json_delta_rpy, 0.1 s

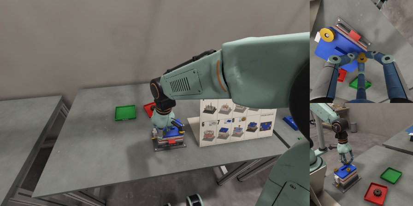R 348 74 128, -1 0 -100, -3 100 0, 20, tips 0 -17 146, 18 9 146, -16 9 146. Base. Camera 57 188 619, 69 -19 -70, -27 -96 0

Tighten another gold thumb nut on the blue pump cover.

{"arm": {"position": {"x": 0.2, "y": -0.1, "z": -0.5}, "rotation": {"roll": 0.1, "pitch": -0.1, "yaw": -11.8}, "grip": 0.04}}
